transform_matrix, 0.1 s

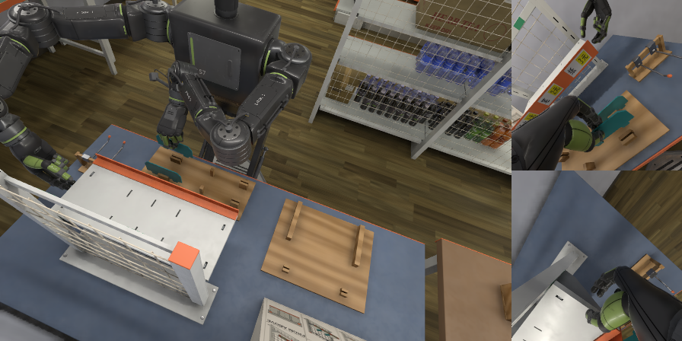R 547 -208 990, 1 92 -39, 4 -39 -92, 30, tips 15 24 124, 23 69 126, 6 69 126, -10 40 66, -22 40 59. L 278 -66 930, 1 10 -99, -100 6 0, 0, tips 15 -40 124, 23 -53 125, 6 -53 125, -10 -42 56, -22 -42 51. Base. Camera 734 313 1632, -55 -11 -83, -36 93 11
right matrix: 0.999 0.044 0.007 0.547 0.010 -0.386 0.923 -0.208 0.043 -0.922 -0.386 0.990; gripper: 0.030; thumb: 0.015 0.024 0.124; index: 0.023 0.069 0.126; middle: 0.006 0.069 0.126; ring: -0.010 0.040 0.066; little: -0.022 0.040 0.059
left matrix: -0.058 -0.998 0.010 0.278 -0.993 0.059 0.103 -0.066 -0.103 -0.004 -0.995 0.930; gripper: 0.000; thumb: 0.015 -0.040 0.124; index: 0.023 -0.053 0.125; middle: 0.006 -0.053 0.125; ring: -0.010 -0.042 0.056; little: -0.022 -0.042 0.051
base: 0.000 0.000 0.000

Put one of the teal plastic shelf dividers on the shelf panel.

right matrix: 0.999 0.044 0.007 0.547 0.010 -0.387 0.922 -0.208 0.044 -0.921 -0.387 0.990; middle: 0.006 0.070 0.126; little: -0.021 0.039 0.059
left matrix: -0.162 -0.987 0.020 0.288 -0.981 0.163 0.102 -0.051 -0.104 -0.003 -0.995 0.962; thumb: 0.017 -0.059 0.117; index: 0.021 -0.043 0.121; middle: 0.006 -0.044 0.120; little: -0.021 -0.041 0.051
